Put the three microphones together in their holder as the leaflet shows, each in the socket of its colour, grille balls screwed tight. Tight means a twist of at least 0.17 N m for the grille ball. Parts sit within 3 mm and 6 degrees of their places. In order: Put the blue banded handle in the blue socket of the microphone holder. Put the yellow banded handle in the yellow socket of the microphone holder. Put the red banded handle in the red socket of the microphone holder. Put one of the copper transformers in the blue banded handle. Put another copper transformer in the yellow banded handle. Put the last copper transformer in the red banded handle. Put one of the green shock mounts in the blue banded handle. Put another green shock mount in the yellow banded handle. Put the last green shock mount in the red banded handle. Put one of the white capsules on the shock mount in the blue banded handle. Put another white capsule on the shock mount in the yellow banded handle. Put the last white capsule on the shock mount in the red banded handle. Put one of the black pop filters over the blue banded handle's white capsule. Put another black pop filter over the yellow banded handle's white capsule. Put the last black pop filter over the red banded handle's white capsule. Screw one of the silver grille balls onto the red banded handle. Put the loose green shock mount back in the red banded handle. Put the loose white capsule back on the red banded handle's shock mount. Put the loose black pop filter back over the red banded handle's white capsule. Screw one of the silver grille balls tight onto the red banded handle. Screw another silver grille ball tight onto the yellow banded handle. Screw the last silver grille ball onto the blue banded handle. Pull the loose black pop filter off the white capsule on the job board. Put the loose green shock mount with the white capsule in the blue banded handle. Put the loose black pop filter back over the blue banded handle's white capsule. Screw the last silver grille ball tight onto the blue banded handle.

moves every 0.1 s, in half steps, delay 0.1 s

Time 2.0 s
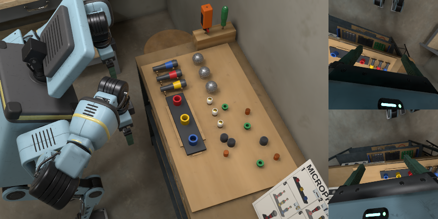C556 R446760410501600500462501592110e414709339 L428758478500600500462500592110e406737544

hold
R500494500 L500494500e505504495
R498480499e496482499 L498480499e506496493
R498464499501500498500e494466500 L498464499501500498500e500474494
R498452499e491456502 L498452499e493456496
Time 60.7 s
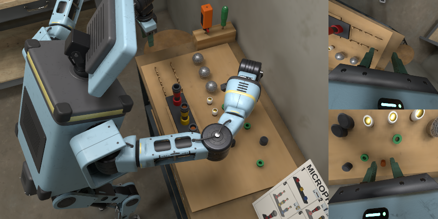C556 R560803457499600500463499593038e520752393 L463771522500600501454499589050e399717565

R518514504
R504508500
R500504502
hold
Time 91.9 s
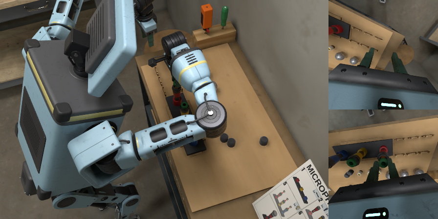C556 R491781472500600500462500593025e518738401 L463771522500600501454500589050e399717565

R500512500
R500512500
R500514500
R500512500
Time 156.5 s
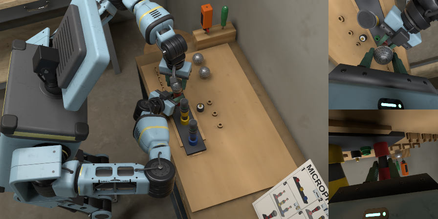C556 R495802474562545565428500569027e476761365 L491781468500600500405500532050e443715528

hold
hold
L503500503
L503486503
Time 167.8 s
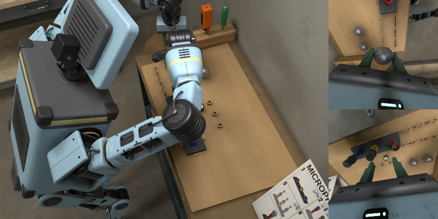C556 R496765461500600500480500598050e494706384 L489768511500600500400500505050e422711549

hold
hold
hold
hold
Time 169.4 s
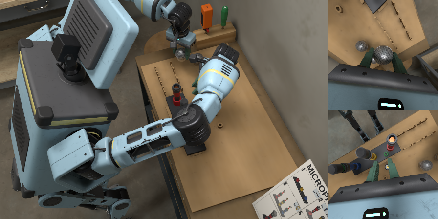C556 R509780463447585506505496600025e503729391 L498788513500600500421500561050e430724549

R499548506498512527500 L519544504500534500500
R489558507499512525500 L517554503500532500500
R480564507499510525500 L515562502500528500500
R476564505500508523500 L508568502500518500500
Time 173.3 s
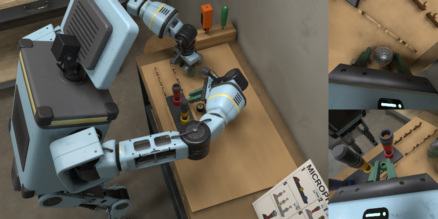C556 R504794465424563516521500598018e505751391 L502813514500600500440500580066e436737548

hold
R502486501505496496500
R504472500512490491500e501476494
R506458501521484484500e501464487
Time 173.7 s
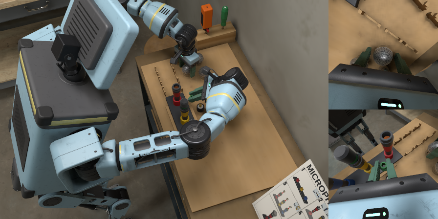C556 R505791465426565516517495598018e505749391 L502813514500600500440500580066e436737548

R508450502524482482500 L497496501
R508448502526480480500 L500476500
R506454501526480480500 L500454500499500502500
R503458502526480480500 L499432497495500501500
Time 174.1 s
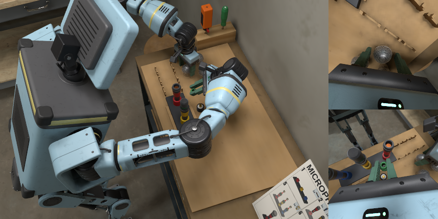C556 R506781465434572519501475597018e505742387 L502807514500600500440500580066e435735548

R502462504526480480500 L498422492488500500479
R500466504526480480500 L496430484478500499500
R498470503526478480500 L494446478470498499500
R499472502526478480500 L496456475466498499500
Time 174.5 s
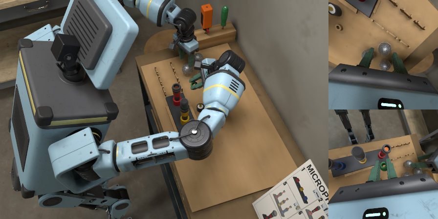C556 R506773466442578524480459589018e506738383 L501793510501599485440513579045e431732551

R498474503526480480500e500486477 L496458475463498499500
R498476503524480482500e499484478 L495460474463498499500
R496476502524480482500 L495460474463498499500
R496478502526480480500 L496458475463498499500e481512517
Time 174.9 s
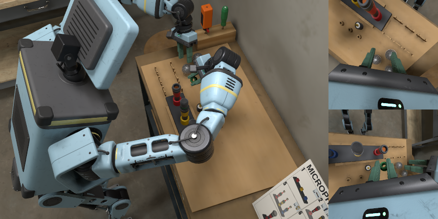C556 R505768466450581531460447575018e506735379 L500783505502591459439534572045e427735555

R496480502527480481500 L496456475464498498500e485510514
R495480504527480481500 L495456476464498498500
R494480503526480480500 L495458476463498499500
R494482503526480480500 L495458476463496499500
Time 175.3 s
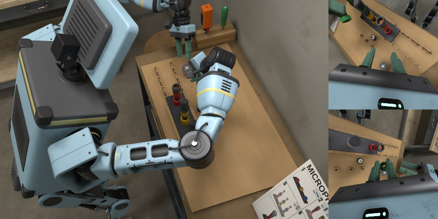C556 R504763467458581540441442556018e506735373 L499774499503576435439552559045e424738558

R494482503526480480500 L495454476463498499500
R492482502526478480500 L494454475463498499500
R494482503526478480500 L495454476464498498500
R491482504524480482500 L495456476464498498500
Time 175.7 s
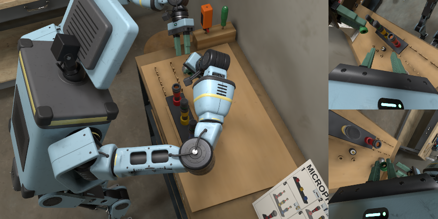C556 R503759467463579549425444534018e506737369 L498763494505556417438567541045e422743561

R491484504526480480500 L497458477463498499500e494522506
R492484502527480481500 L498460476466498499500
R492484502527480481500e499508478 L498464471469498498500
R491484504526480480500 L499470467469498498500
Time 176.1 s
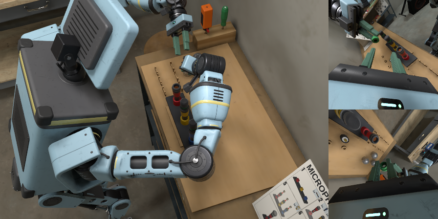C556 R501756468467573559413452511018e505739364 L497755489507533406438576522045e420748562

R491484504524480482500 L499476462470498499500
R492486502522482483500 L501484459473500498500
R493488500518484485500 L504490458478500499500
R496492500512490491500 L502496469486498501500
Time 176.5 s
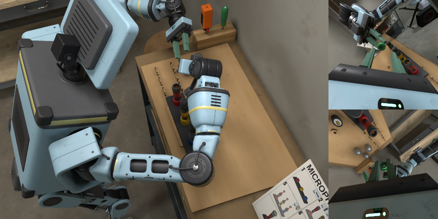C556 R499752469468568566407464492018e505742361 L497751480508514401439579506045e422756561

R499496502506496497500 L501500482493498500500
R499498502 L501500491496500500500
hold
R500500500500500500500
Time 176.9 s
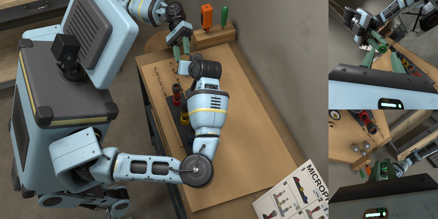C556 R499752469468566568407466489018e505743361 L498751477508510401439579503045e422757560

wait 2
L501500487
L503500474
L504500470e511494493
L503500474
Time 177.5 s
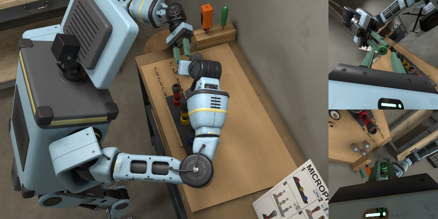C556 R499752469468566568407466489018e505743361 L498751474508510401439579503045e424757559

hold
L500502496
hold
L500500500500500500460
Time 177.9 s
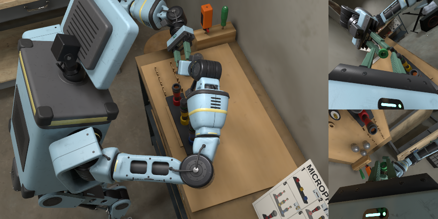C556 R499752469468566568407466489018e505743361 L498751471508510401439579503045e425757558

L500498500500500500460
L500498500500500500460
L500500500500500500471
hold
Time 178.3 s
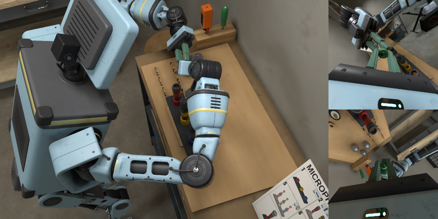C556 R499752469468566568407466489018e505743361 L498751471508510401439579503026e425757558

hold
hold
hold
R500500500500500500514
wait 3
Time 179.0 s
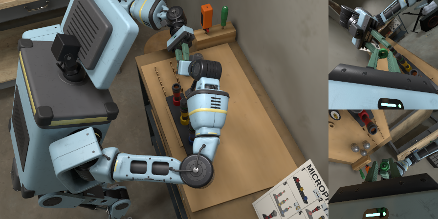C556 R499752469468566568407466489032e505743361 L498751471508510401439579503025e425757558

R501502487 L499502506503500499500
R504504465498502499500 L496504519507500500500
R510510455492506502500 L495508520516502500500
R517516459484514507500 L497514510525502501500
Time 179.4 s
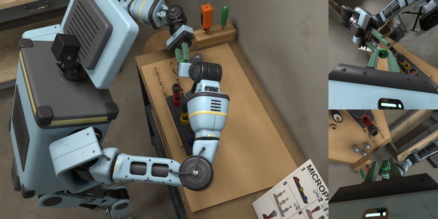C556 R499753464469567567407466491032e504743356 L498751474508514401439579506025e424755559

R523522469478520510500e495480485 L497520501531502502500
R526522476473522510500e497478494 L497522498536502502500
R524520479472524509500e499480502 L495522497538502502500e510446492
R523522481472524509500e499482506 L495522497538502502500e509442489
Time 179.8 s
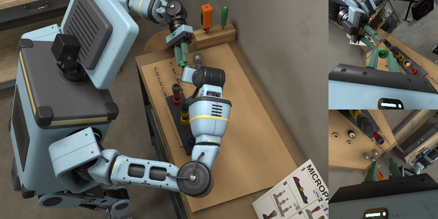C556 R504757457473576559410459511032e504740354 L497756474506537407438574526025e425745558

R523520481473524510496 L497520498537502501500
R524524482473524510500 L497524498537502501500
R523524484473524510500 L497522498537502501500
R522524485473524510500 L496520500536502502500
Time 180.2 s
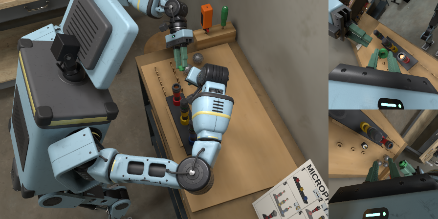C556 R509762453476585548417457536028e504736356 L496761473505562421439564546025e428734555

R520524489472524509500 L496520500536502502500
R519526491472524509500 L496520500538502502500
R520526493473526510500 L496520500538502502500e515450467
R520528493473524510500 L496520500536502502500e513452466
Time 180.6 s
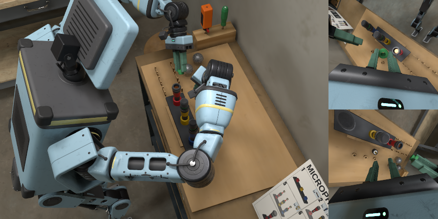C556 R514768451477591534430460559028e504734362 L495765473503581442439548563025e431724549

R519528495473524510500 L495518501534502501500
R520528498473524510500 L496518502534502501500
R519528499473524510500e502490540 L496520502534502501500
R518528501473524510500 L499518502532502500500
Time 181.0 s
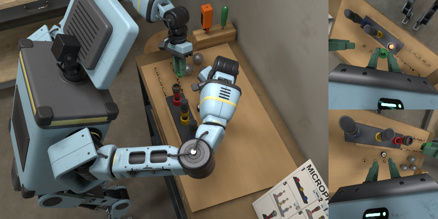C556 R518774450473594519446469578028e505733370 L494770474501594465439529574025e434716541

R518528501473524510500 L496520502531502499500
R517530503472524509500 L496522502530502501500
R519530504472524509500 L498522503527502502500
R518530506473524510500 L498524503525502501500
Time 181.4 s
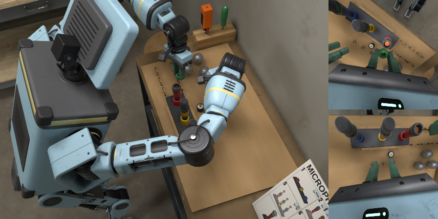C556 R522780451468595505463483591028e505734381 L494774474500599487440511580025e438712533

R516528505476522509500 L501522503521500500500
R513524505480520507500 L499516502512500500500
R510516503484514504500 L500508500504500500500
R505510503490508501500 L500504500
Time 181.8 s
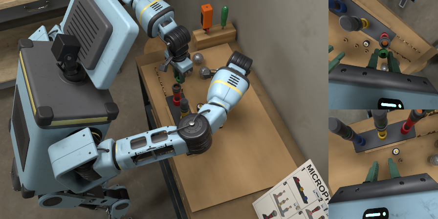C556 R525786452461592494479497598028e504737392 L493778475500600500441500580025e440711529

R503504502496504500500
hold
R500500500
hold
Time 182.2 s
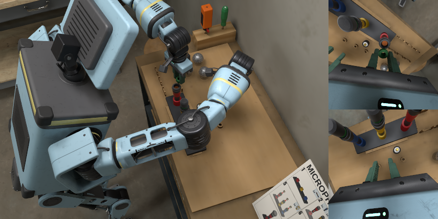C556 R526787452460591492482500598028e504738393 L494779475500600500441500580025e440711529

R500500500
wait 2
L491504495e498492496
L483508490
L482510487
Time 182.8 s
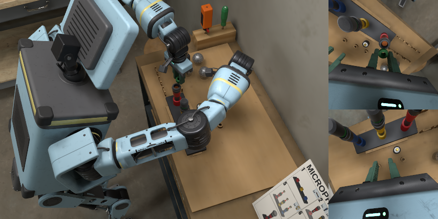C556 R526787452460592492482500598028e504738393 L492779474500600500440500580025e439710528

L487512490
L493514496
L498514499
L500512500
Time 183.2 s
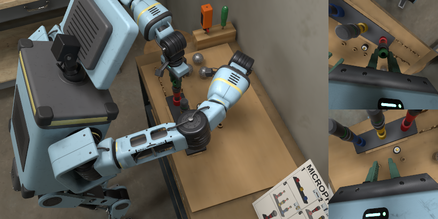C556 R526787452460592492482500598028e504738393 L490782472500600500441500580025e440711529

L500512500
L500514500
L500512500
L500508500
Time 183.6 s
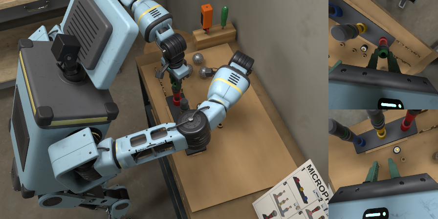C556 R526787452460592492482500598028e504738393 L490785472500600500441500580025e440712529

L500502500
hold
hold
L500500500500500500520
hold
